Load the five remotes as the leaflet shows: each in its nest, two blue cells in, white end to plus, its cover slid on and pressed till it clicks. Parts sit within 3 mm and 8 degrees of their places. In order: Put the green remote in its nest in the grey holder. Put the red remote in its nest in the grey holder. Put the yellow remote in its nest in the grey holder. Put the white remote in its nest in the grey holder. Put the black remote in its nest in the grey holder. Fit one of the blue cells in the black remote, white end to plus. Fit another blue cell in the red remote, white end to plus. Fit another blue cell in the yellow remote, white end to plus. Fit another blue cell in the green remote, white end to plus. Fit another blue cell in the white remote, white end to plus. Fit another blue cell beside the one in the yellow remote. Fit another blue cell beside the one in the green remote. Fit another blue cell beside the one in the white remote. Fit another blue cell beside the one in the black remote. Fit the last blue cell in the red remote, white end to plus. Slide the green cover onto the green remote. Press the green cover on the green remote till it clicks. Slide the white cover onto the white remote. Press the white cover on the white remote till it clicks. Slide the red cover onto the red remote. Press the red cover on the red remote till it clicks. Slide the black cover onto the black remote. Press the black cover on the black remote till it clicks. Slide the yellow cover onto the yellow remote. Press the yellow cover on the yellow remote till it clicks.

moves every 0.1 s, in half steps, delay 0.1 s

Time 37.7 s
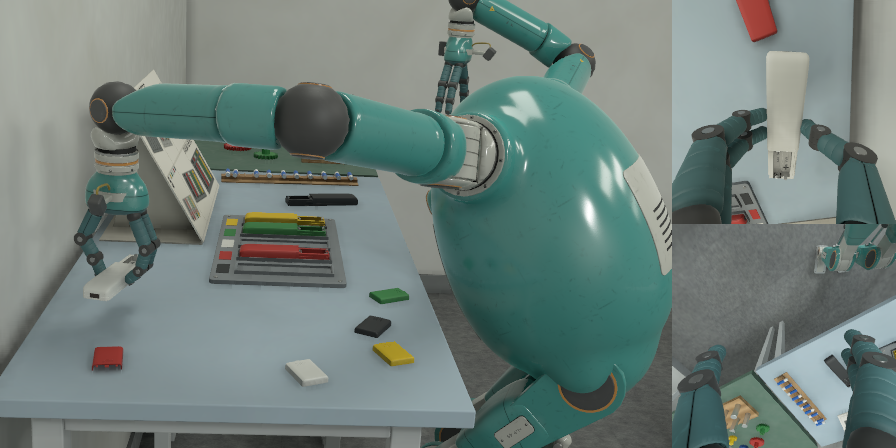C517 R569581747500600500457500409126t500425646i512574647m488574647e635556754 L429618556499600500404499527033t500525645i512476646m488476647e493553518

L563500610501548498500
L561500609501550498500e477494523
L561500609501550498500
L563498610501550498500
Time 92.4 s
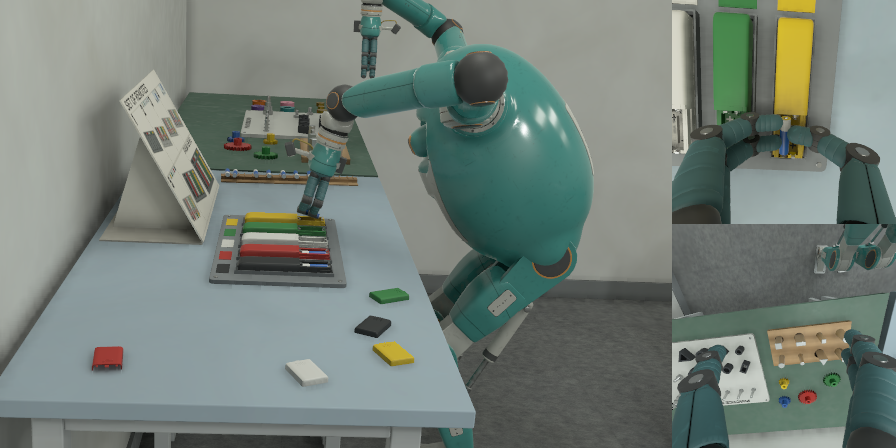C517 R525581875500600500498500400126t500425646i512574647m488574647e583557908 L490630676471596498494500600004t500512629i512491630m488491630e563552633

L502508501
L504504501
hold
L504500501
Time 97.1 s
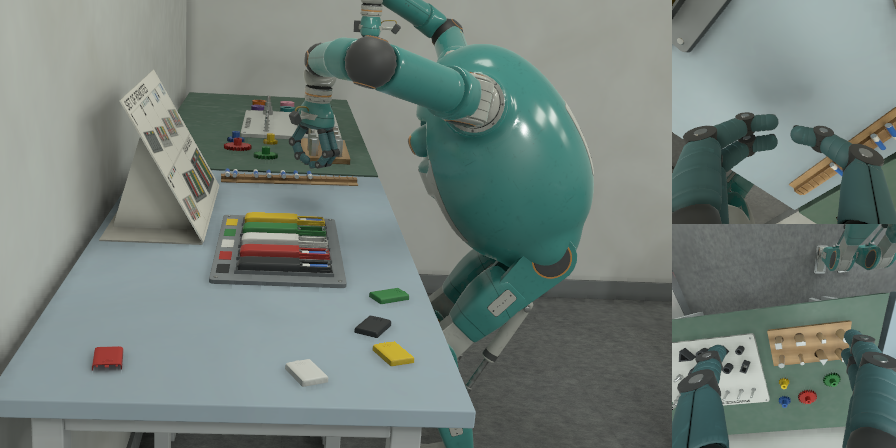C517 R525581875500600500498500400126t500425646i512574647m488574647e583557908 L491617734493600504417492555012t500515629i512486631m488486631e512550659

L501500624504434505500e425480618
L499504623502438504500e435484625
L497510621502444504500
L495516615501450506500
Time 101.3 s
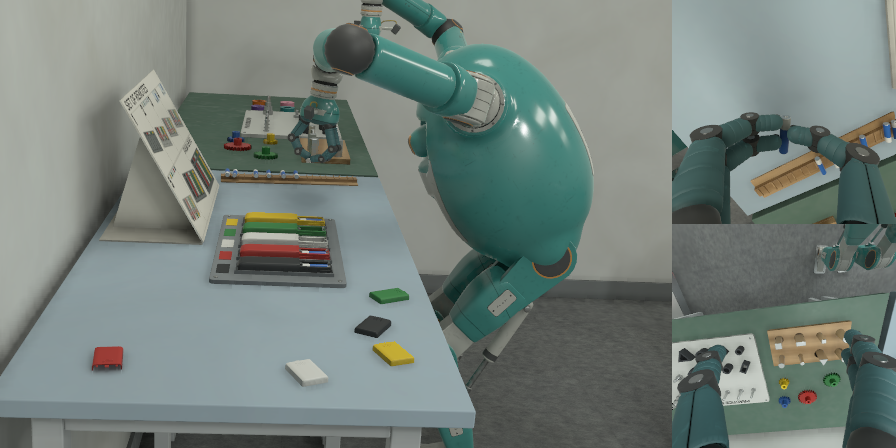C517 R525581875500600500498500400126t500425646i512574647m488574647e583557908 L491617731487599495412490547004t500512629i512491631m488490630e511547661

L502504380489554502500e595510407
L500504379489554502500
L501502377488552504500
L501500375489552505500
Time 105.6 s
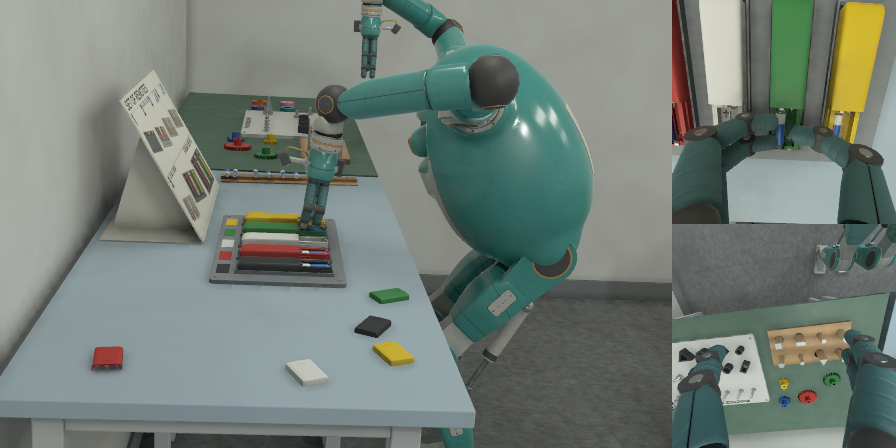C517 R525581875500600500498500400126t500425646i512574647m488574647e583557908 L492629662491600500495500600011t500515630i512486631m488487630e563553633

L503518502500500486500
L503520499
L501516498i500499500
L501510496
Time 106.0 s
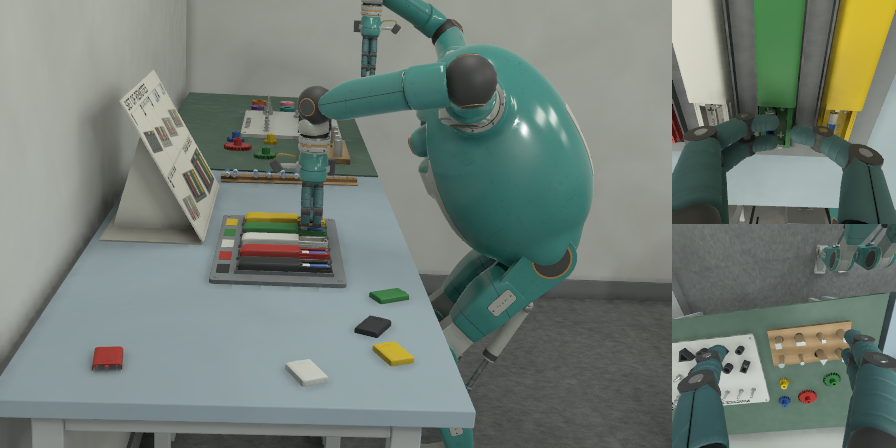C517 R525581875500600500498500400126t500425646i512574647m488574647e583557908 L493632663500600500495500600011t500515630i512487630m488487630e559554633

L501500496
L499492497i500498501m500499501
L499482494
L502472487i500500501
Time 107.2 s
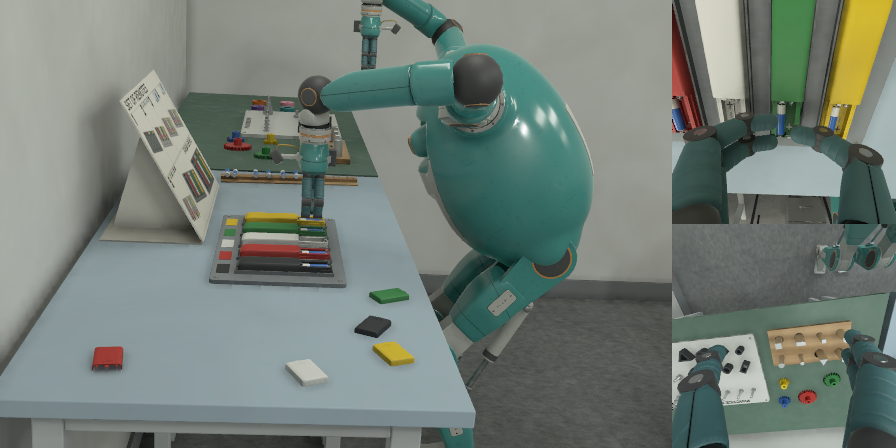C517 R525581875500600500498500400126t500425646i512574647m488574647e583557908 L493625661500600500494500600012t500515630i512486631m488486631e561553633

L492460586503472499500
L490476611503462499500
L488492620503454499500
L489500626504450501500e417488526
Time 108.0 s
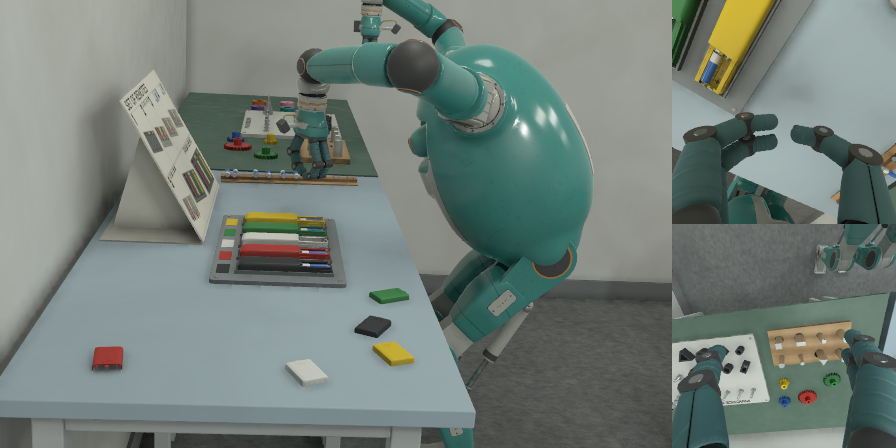C517 R525581875500600500498500400126t500425646i512574647m488574647e583557908 L489618711496600504432495573012t500515630i512486631m488486631e529549645

L487498626505440503500
L488498625504440505500e409480591
L487498622504440505500
L488500625504442505500
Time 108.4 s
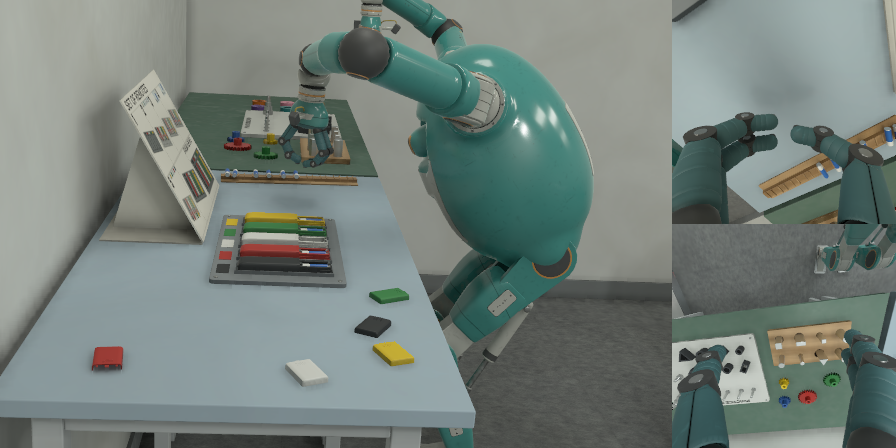C517 R525581875500600500498500400126t500425646i512574647m488574647e583557908 L486618734492600503410491542012t500515630i512486631m488486631e513547659

L488504627502446504500
L488506627501452506500e443490630
L491514617501456506500e459492624
L494534588502466504500
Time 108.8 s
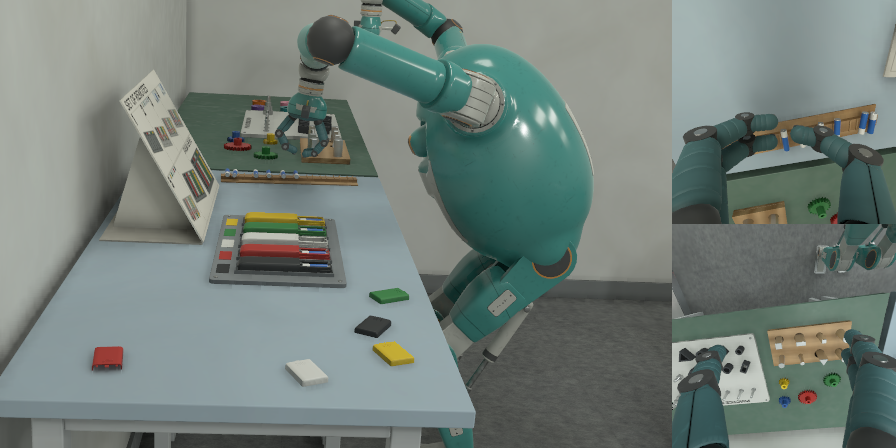C517 R525581876500600500498500400126t500425646i512574647m488574647e583557908 L483619765487599499401487500012t500515630i512486631m488486631e496544692

L494552552502476501500
L496548524502486501500
L498534506
L500518500
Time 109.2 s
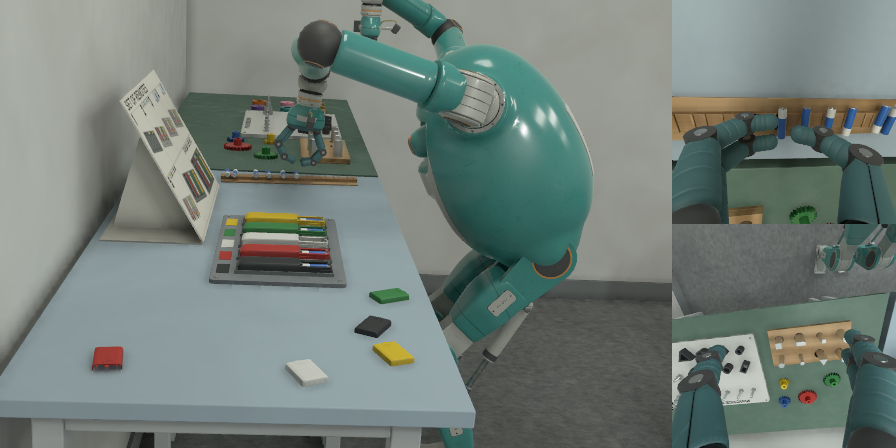C517 R525581875500600500498500400126t500425646i512574647m488574647e583557908 L482629772487599498402486488012t500515630i512486631m488486631e493549701

hold
hold
hold
L499512502
L499524502
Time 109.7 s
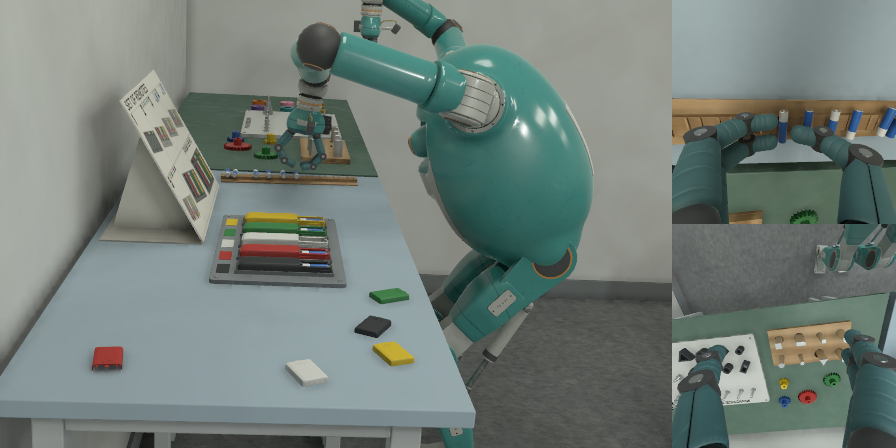C517 R525581875500600500498500400126t500425646i512574647m488574647e583557908 L482629772486599499402486489012t500515630i512486631m488486631e493550701

L499526502
L499520502
L500510500
hold
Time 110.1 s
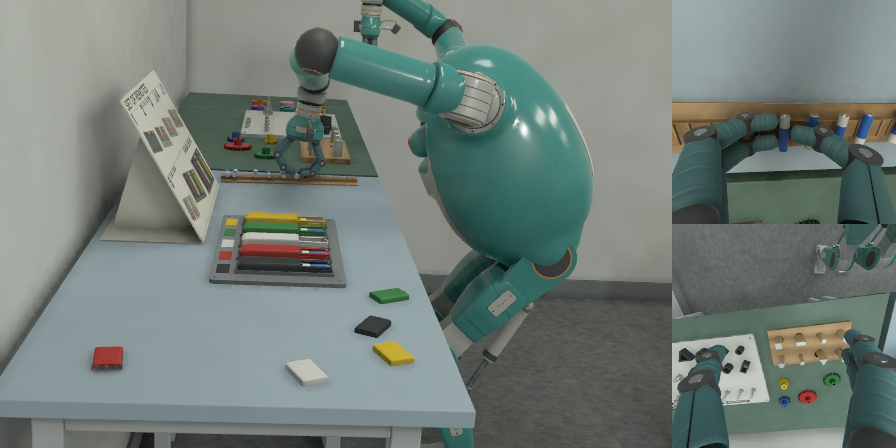C517 R525581875500600500498500400126t500425646i512574647m488574647e583557908 L482634772486599499402486489012t500515630i512486631m488486631e492553702

L500500500
hold
Lt500496500i500505500m500504500
Lt500495500m500505500
Lt500495500i500506499m500500499
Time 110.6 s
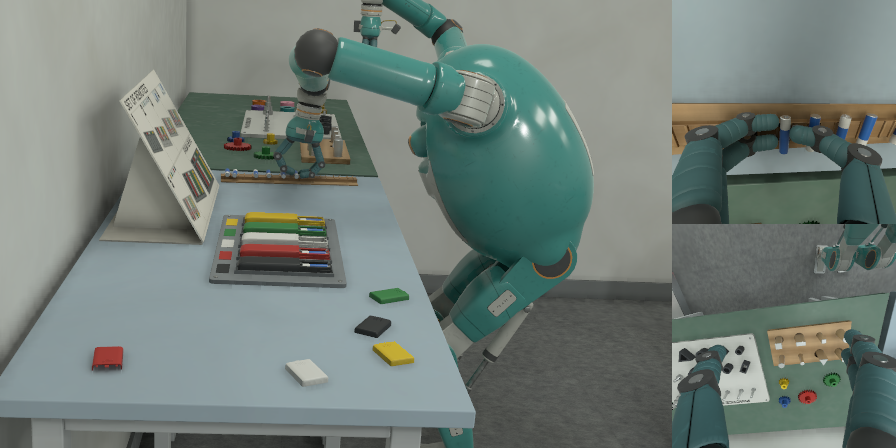C517 R525581875500600500498500400126t500425646i512574647m488574647e583557908 L482634772486599499402486489007t500512630i512489631m488488631e492553702

Lt500499500i500506500m500498500
Lt500500499i500502499m500502499
Lt500497497i500502498m500504499
Lt500495496i500503497m500506498
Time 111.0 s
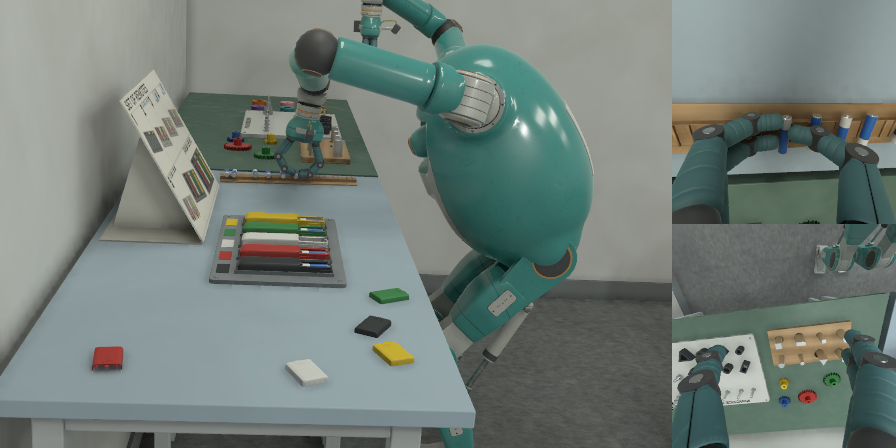C517 R525581875500600500498500400126t500425646i512574647m488574647e583557908 L482634772486599499402486489005t500512630i512491631m488489630e492553702

hold
Lt500495497i500504498
hold
hold
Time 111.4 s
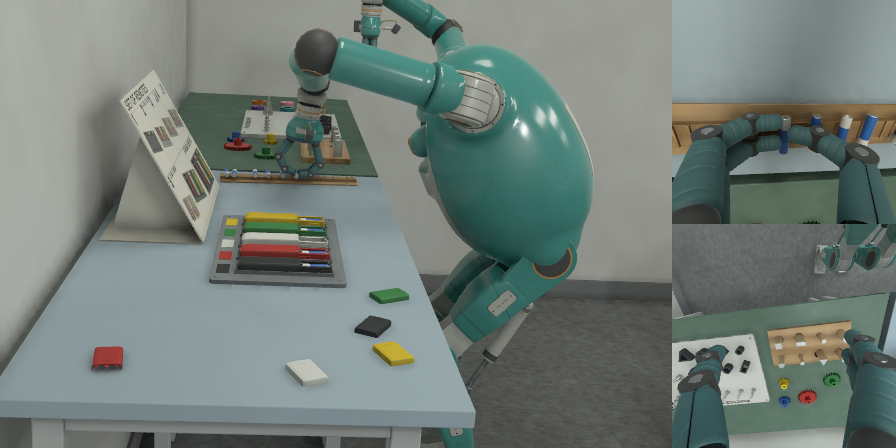C517 R525581875500600500498500400126t500425646i512574647m488574647e583557908 L482634772486599499402486489004t500512629i512491631m488490630e492553702

L500480500
L499456497500502500500
L502430479497512501500
L506420456496522499500e525450449
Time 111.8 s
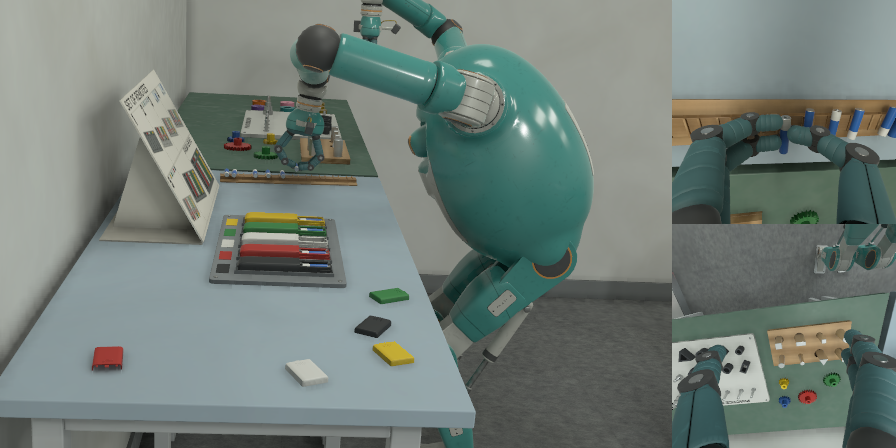C517 R525581876500600500498500400126t500425646i512574647m488574647e583557908 L482626771486599498401486493004t500512629i512491631m488490630e493548699

L508442421495530497500
L508472392493534496500
L507494379492536497500
L507498376492540497500
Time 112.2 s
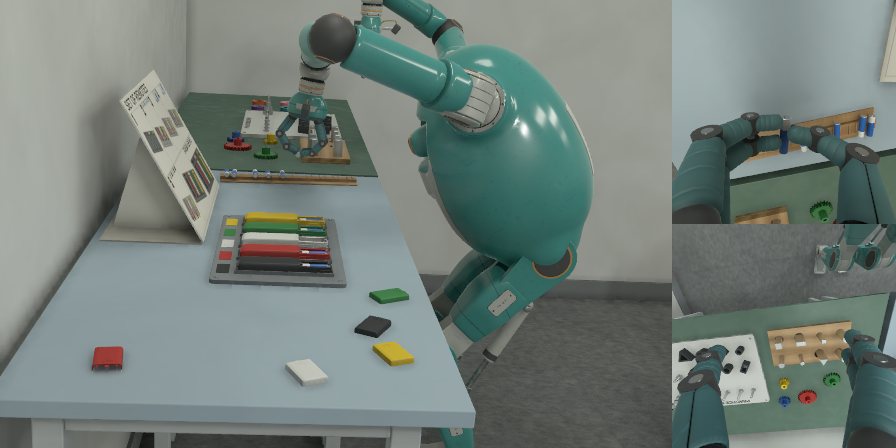C517 R525581875500600500498500400126t500425646i512574647m488574647e583557908 L484618749487599498402488518004t500512629i512491631m488490630e501544678

L508500377489542498500e562504395
L509500380488544499500e571504399
L509498380490546500500e581508405
L511498381490548500500e590512411
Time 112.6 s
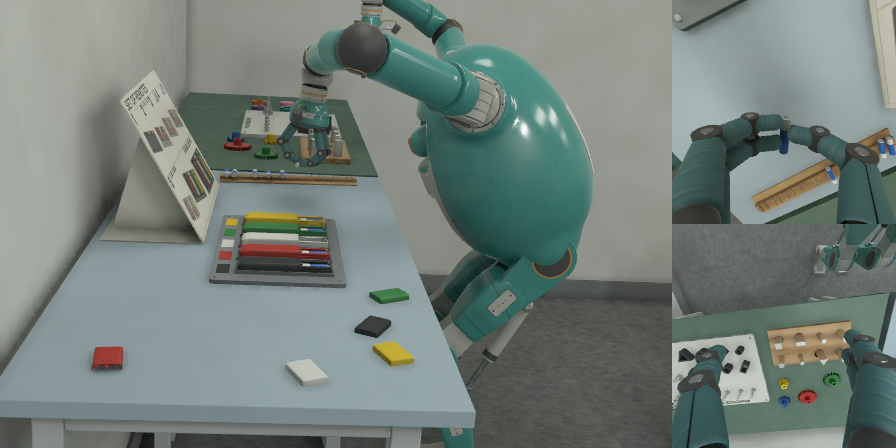C517 R525581876500600500498500400126t500425646i512574647m488574647e583557908 L486617723486599495413490549004t500512629i512491631m488490630e517546656

L512500380490548500500e599516418
L512502375489548502500e608520426
L511500374491548503500e620520434
L509498376491548503500
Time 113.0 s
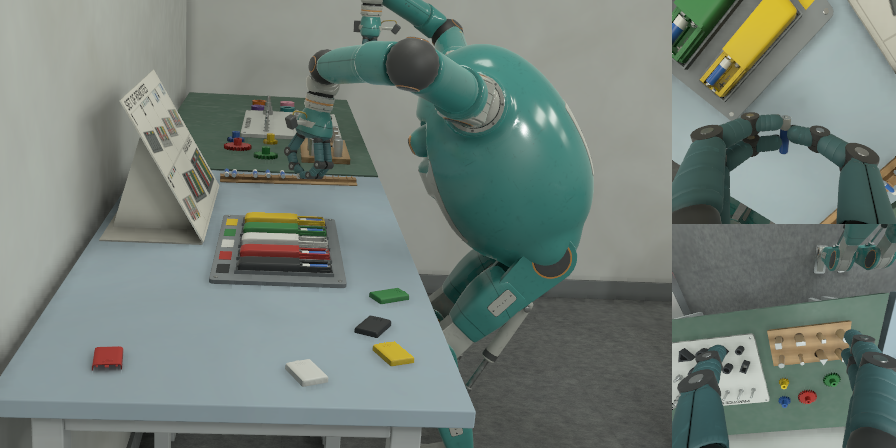C517 R525581875500600500498500400126t500425646i512574647m488574647e583557908 L488617696483598494437493577004t500512629i512491631m488490630e541550639

L509500376491546503500
L507500376491544506500
L507498376494542505500
L508500375494540505500e595520492
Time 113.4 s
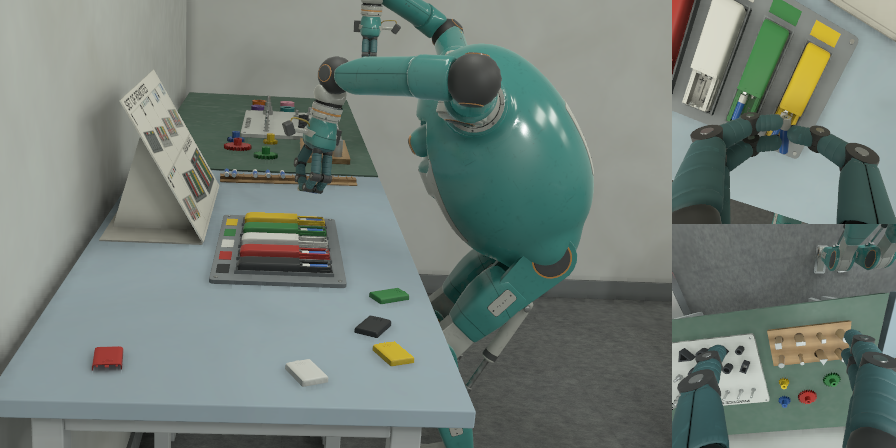C517 R525581875500600500498500400126t500425646i512574647m488574647e583557908 L490617669478597496465496594004t500512629i512491631m488490630e567554633

L511506381494538505500e579520498
L509512390494534505500e562518501
L508530414495526504500e539508503
L504546445496518502500e516504501
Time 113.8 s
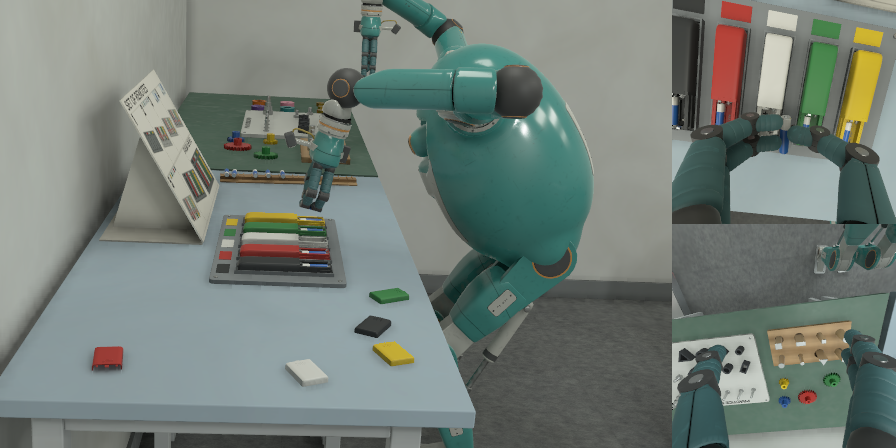C517 R525581875500600500498500400126t500425646i512574647m488574647e583557908 L492621646473596498489499599004t500512629i512491631m488490630e580557632

L501546474496510502500
L500534493499504502500
L500516500
hold
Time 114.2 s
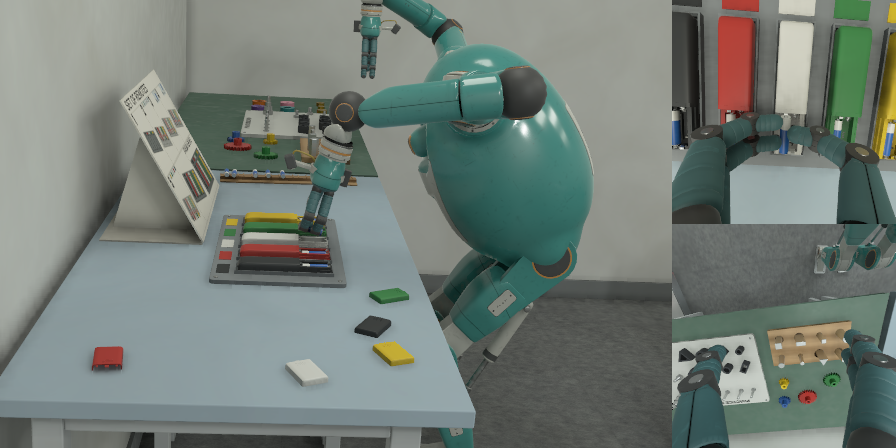C517 R525581875500600500498500400126t500425646i512574647m488574647e583557908 L492628642472596499493499600004t500512629i512491631m488490630e581557632

hold
L502508501
L502514501
L502514501
L500510500499502502500
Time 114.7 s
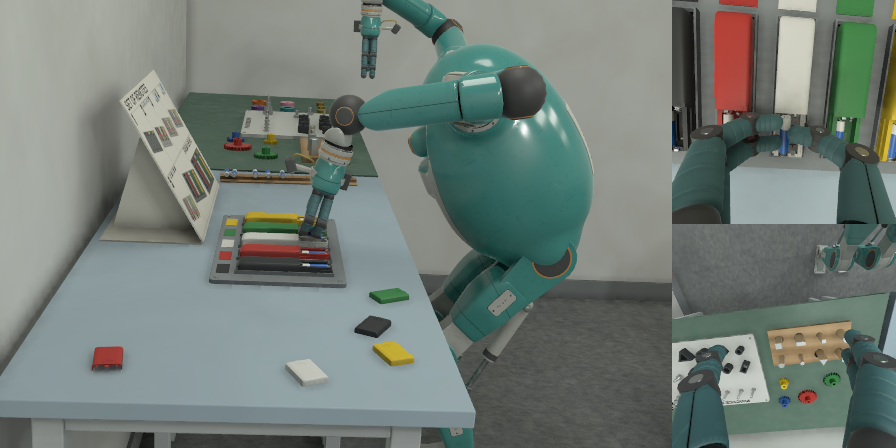C517 R525581875500600500498500400126t500425646i512574647m488574647e583557908 L492630642472596499493499600004t500512629i512491631m488490630e580557632

L503506499
L504504501500500500500
L504502501
L503500499
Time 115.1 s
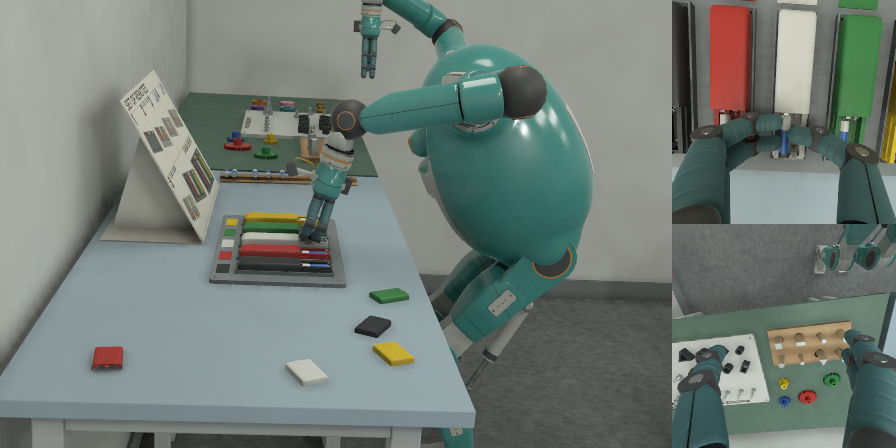C517 R525581875500600500498500400126t500425646i512574647m488574647e583557908 L493631642472596498494500600004t500512629i512491631m488490630e581557633

L503500499
hold
hold
Lt500496498i500503499m500503499
Lt500499499i500501499m500501499
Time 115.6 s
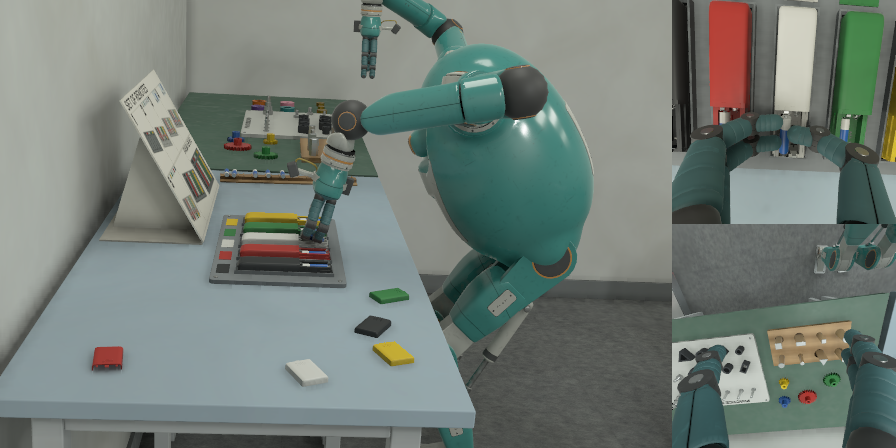C517 R525581875500600500498500400126t500425646i512574647m488574647e583557908 L493631642472596499494500600004t500512629i512491631m488490630e581557633

Lt500501500i500499500m500499500
Lt500502500i500498500m500497500
Lt500504500i500496500m500496500
Lt500502500i500496500
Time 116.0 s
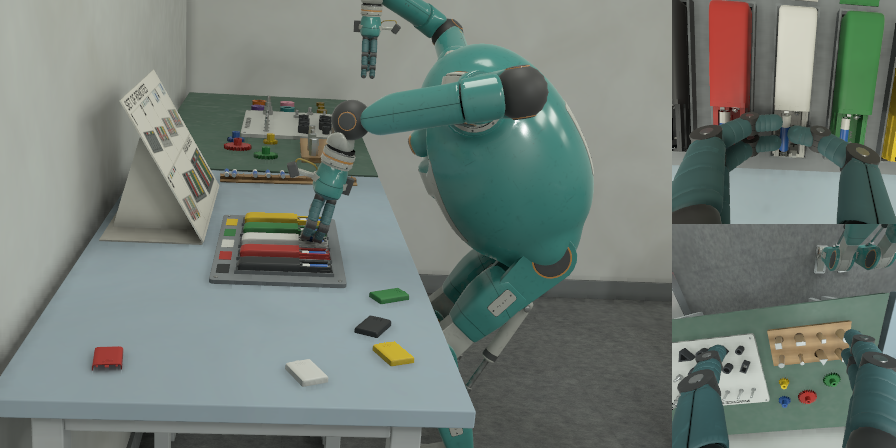C517 R525581875500600500498500400126t500425646i512574647m488574647e583557908 L493631642472596499494500600006t500513630i512490631m488490630e581557633

Lt500501500m500498501
hold
L500498500
L498492499501500491500
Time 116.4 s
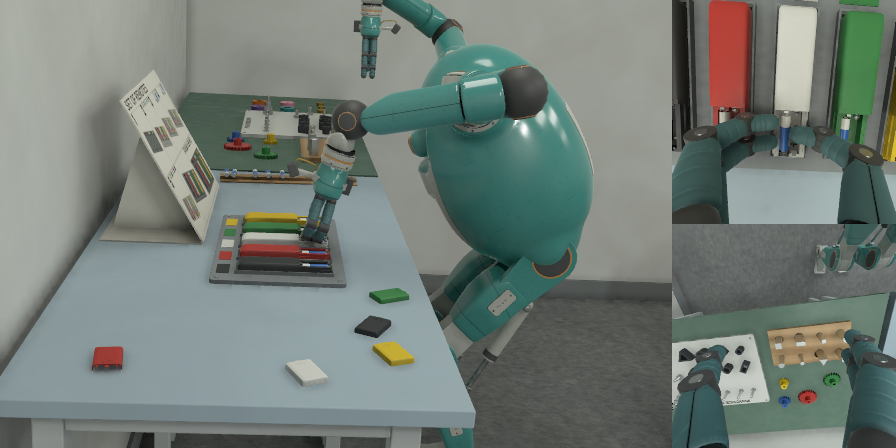C517 R525581875500600500498500400126t500425646i512574647m488574647e583557908 L493631642472596499494500600012t500515630i512486631m488486631e581557633

L498486503501500481500
L500486517500502471500
L505492528501502467500
L504504522500502471500
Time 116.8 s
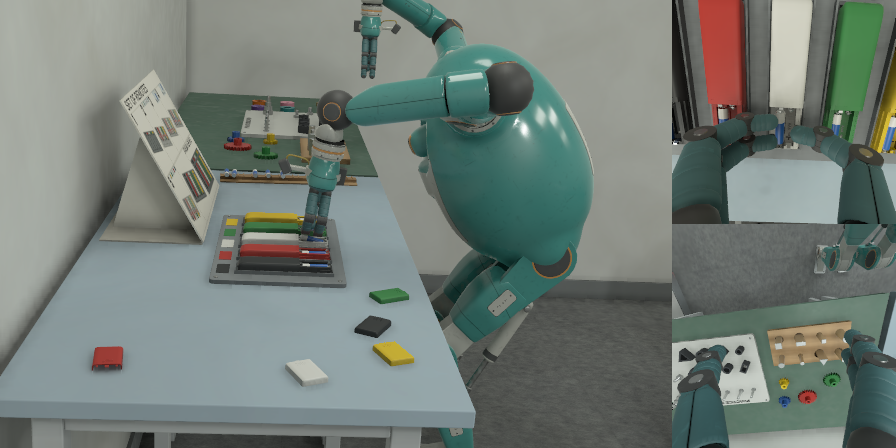C517 R525581875500600500498500400126t500425646i512574647m488574647e583557908 L494629645491600499495500600012t500515630i512486631m488486631e571555632

L502516508502500479500
L503520499
L504516498499500497500
L502510497
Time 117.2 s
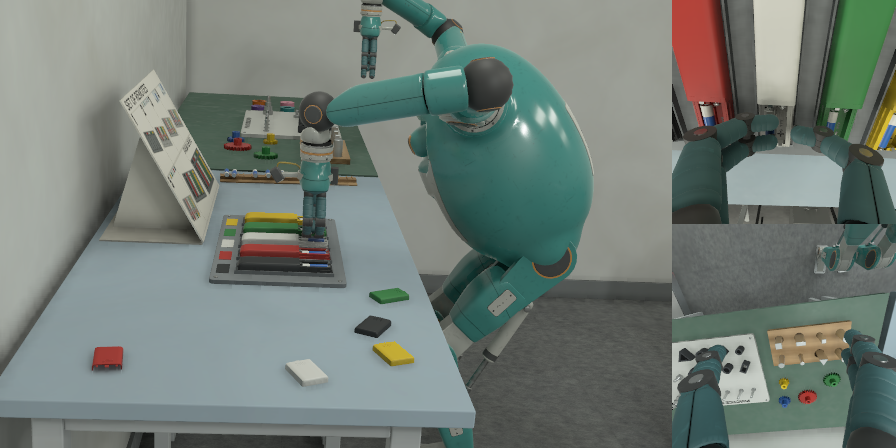C517 R525581875500600500498500400126t500425646i512574647m488574647e583557908 L495632646500600500495500600012t500515630i512487630m488486631e566555632

L501506496
L499498497
L501488498
L501476491
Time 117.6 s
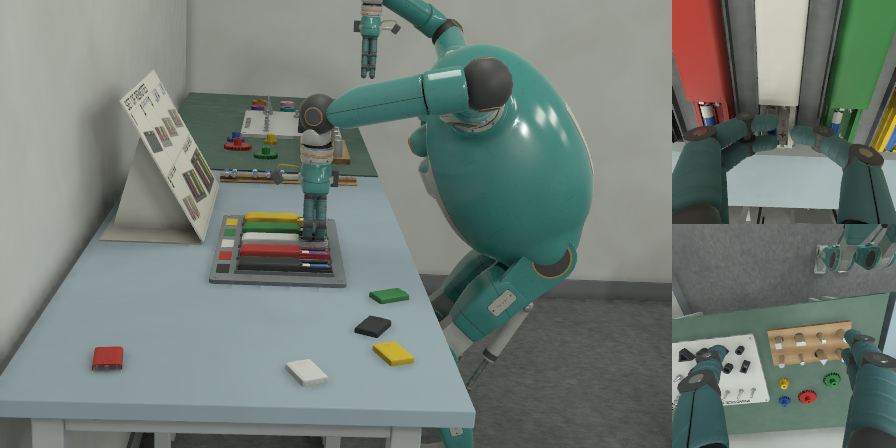C517 R525581875500600500498500400126t500425646i512574647m488574647e583557908 L495631646500600500495500600012t500515630i512486631m488487631e566555632

L501470484
L501480488
L499494494
hold
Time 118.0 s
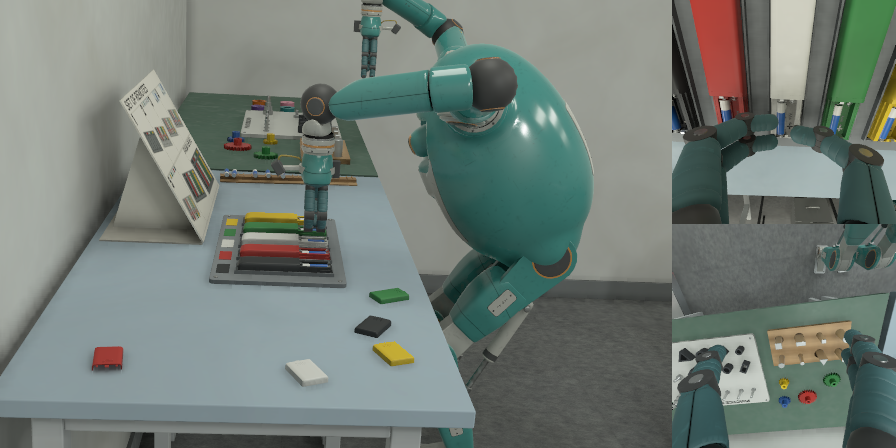C517 R525581875500600500498500400126t500425646i512574647m488574647e583557908 L495627643500600500495500600012t500515630i512486631m488487631e567554632

hold
L501480503
L498462511500498500500
L491454542503488499500
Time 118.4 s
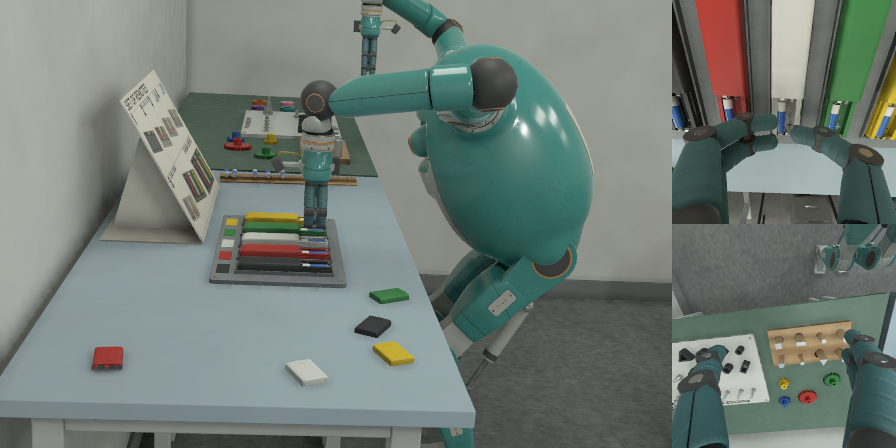C517 R525581875500600500498500400126t500425646i512574647m488574647e583557908 L495623644500600500494500600012t500515630i512486631m488487631e568554632

L485458579503478499500
L481474603503470499500
L482492616503464499500
L482500619504460501500
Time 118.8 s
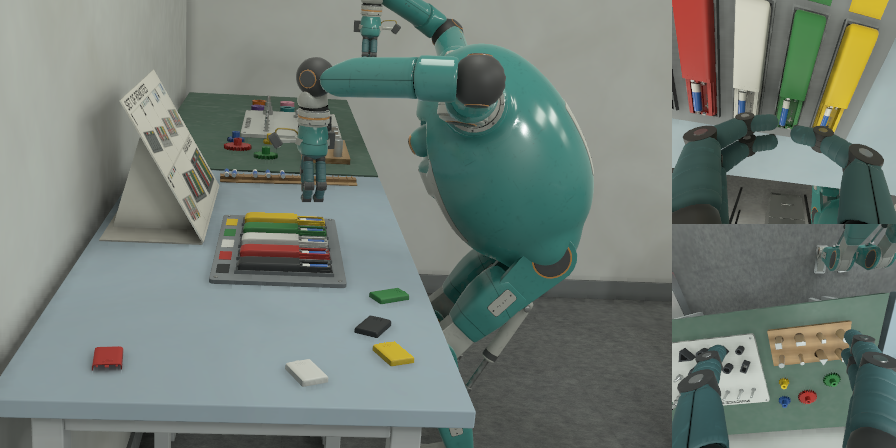C517 R525581875500600500498500400126t500425646i512574647m488574647e583557908 L491617665500600501474499596012t500515630i512486631m488486631e559553633

L481500620503458502500
L482500619503456502500e424488523
L483502617504454501500e423482528
L483500614505452503500
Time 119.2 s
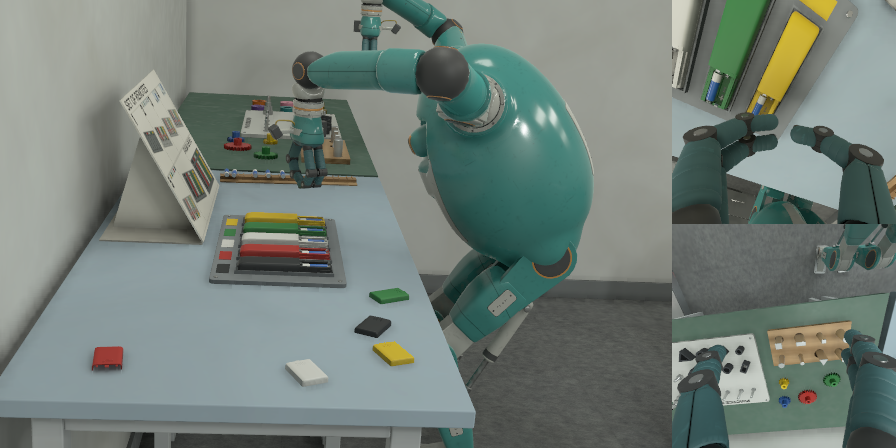C517 R525581875500600500498500400126t500425646i512574647m488574647e583556908 L487617691498600503444496583012t500515630i512486631m488486631e543550638

L485502615505450503500
L481502620505450503500
L481502620503450502500e407480570
L480500622502450504500
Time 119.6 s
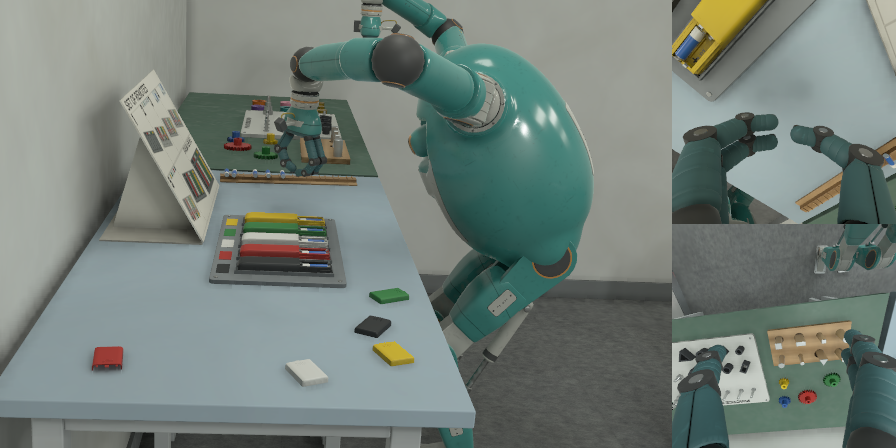C517 R525581875500600500498500400126t500425646i512574647m488574647e583557908 L483618717494600504418493557012t500515630i512486631m488486631e523547650

L480498622504450505500
L480498622504452505500
L481498620502454504500e431482605
L480500622502456504500e440482614
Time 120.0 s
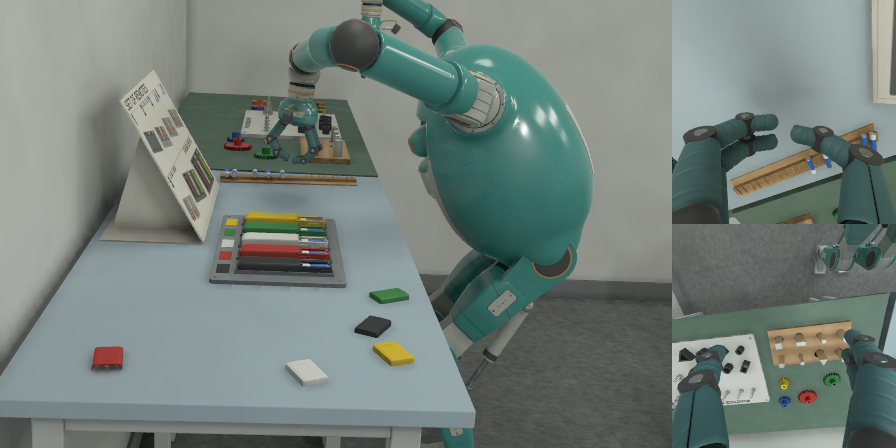C517 R525581875500600500498500400126t500425646i512574647m488574647e583557908 L479618743490599502404489525012t500515630i512486631m488486631e505543672

L478502621502458504500e448490619
L479506616502462504500e458498619
L482516604501468503500e469506610
L488536574501476503500
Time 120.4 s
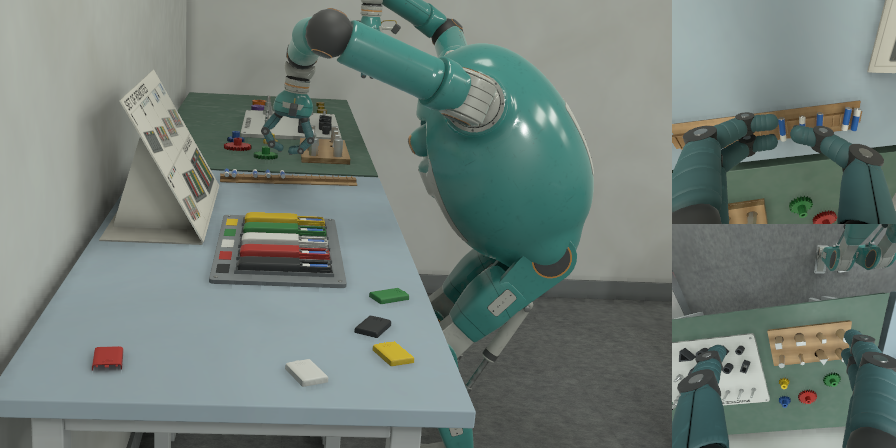C517 R525581875500600500498500400126t500425646i512574647m488574647e583557908 L474619768488599499401487496012t500515630i512486631m488486631e496543698

L494550544501482503500
L498546521
L501532506502496501500
L500516500
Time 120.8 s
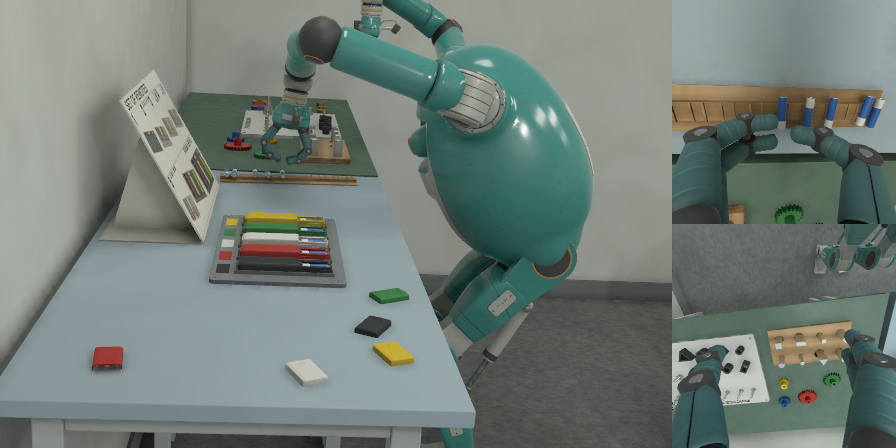C517 R525581875500600500498500400126t500425646i512574647m488574647e583557908 L474628775487599498402486488012t500515630i512486631m488486631e493547706

hold
L500500500
hold
L500502500
L500512500500502500500
L501522498
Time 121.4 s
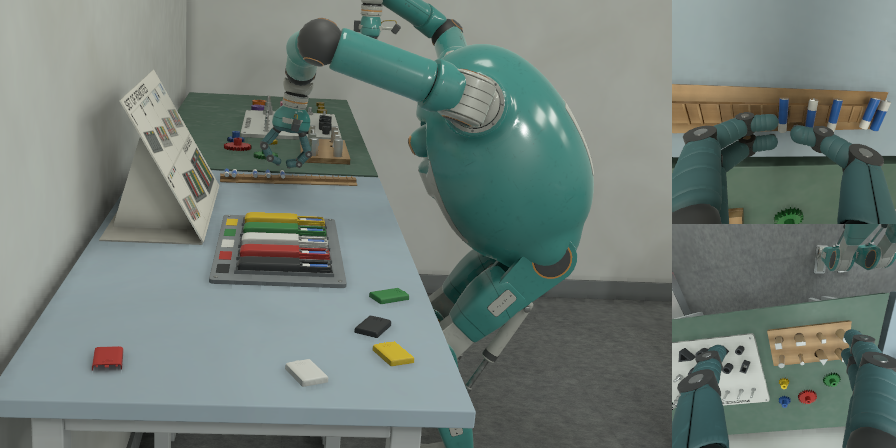C517 R525581875500600500498500400126t500425646i512574647m488574647e583557908 L474629775486599498402486487012t500515630i512486631m488486631e493548705

L501526498
L498522499
L498514499
hold
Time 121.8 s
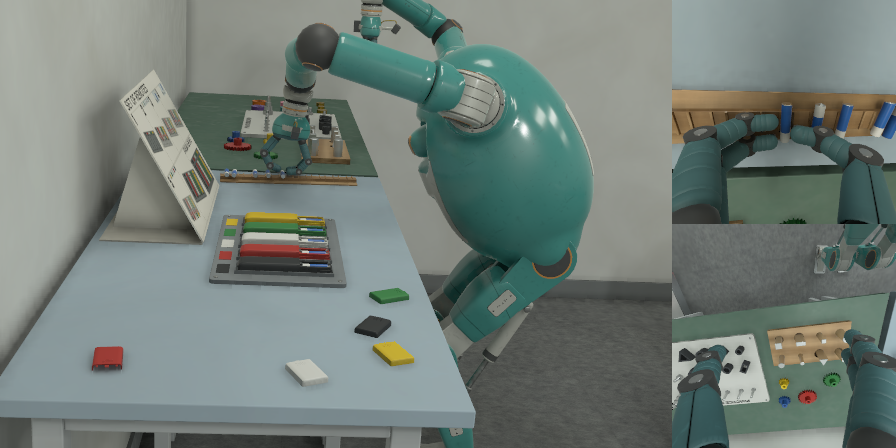C517 R525581875500600500498500400126t500425646i512574647m488574647e583557908 L473634774486599498402486488012t500515630i512486631m488486631e492551706

hold
Lt500494500i500504500m500505500
hold
Lt500495500i500504501m500505500
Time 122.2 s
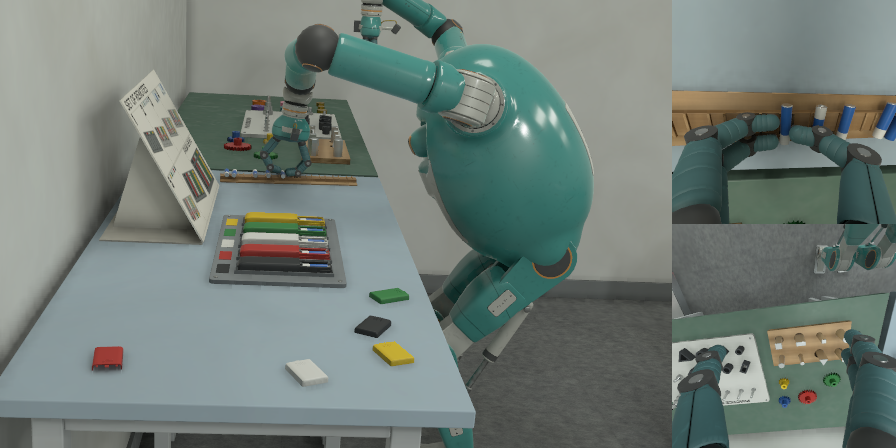C517 R525581875500600500498500400126t500425646i512574647m488574647e583557908 L474635774486599498402486488007t500513630i512488630m488489631e492551706

Lt500501500m500500499
Lt500499498i500501499m500502498
Lt500497497i500501498m500503498
hold
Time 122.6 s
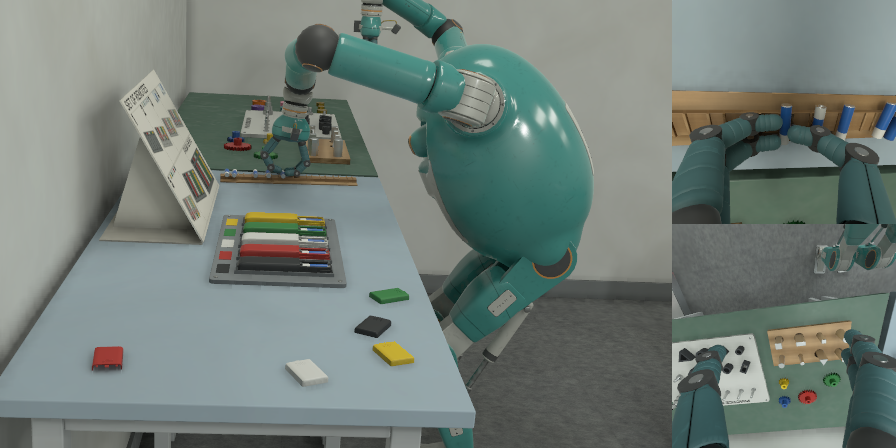C517 R525581875500600500498500400126t500425646i512574647m488574647e583557908 L474635774486599498402486488005t500512629i512490630m488490630e492551706

Li500502499
hold
L499488502t500496498i500503499m500503499
L499468502500502500500
L503440488502512501500
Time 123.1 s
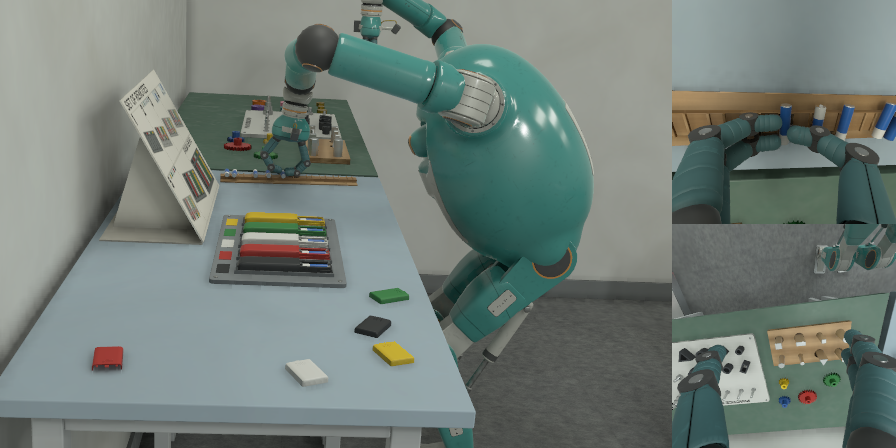C517 R525581875500600500498500400126t500425646i512574647m488574647e583557908 L473633774487599498402486489005t500512629i512490630m488490630e492549705

L510420463504526498500
L517426432508540496500e531464400
L525458396509550494500
L530486378507556493500
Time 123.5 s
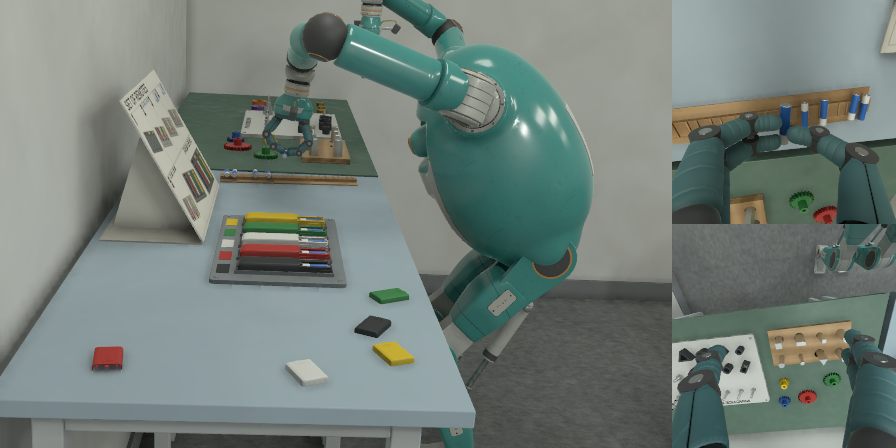C517 R525581876500600500498500400126t500425646i512574647m488574647e583556908 L476618764488599506401488511005t500511629i512490630m488490630e499543685

L529498372508562491500
L527498371507566490500
L526498370505568489500e581520391
L524500372503568488500e580512414
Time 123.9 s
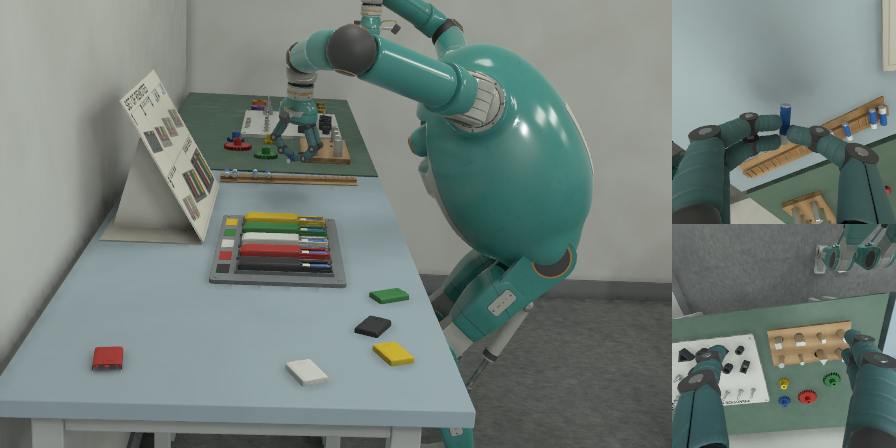C517 R525581875500600500498500400126t500425646i512574647m488574647e583557908 L483617736499599514416491553005t500511629i512490630m488490630e515548657

L524502372503568488500
L525502374502568487500t500495498i500504498m500504499
L528504377499564487500
L528504377499560487500
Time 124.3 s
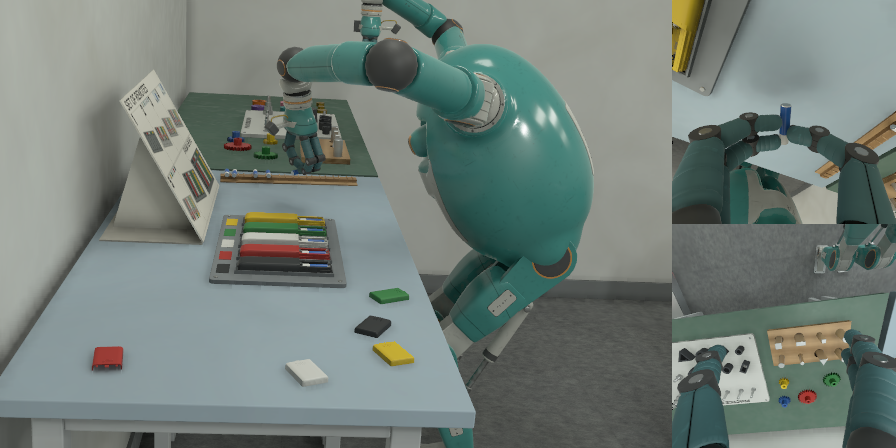C517 R525581875500600500498500400126t500425646i512574647m488574647e583557908 L489617708516598513451496587004t500511630i512490630m488490631e531552643

L526506377498556489500
L519518394497548491500
L513540424497536493500
L507550454498524496500
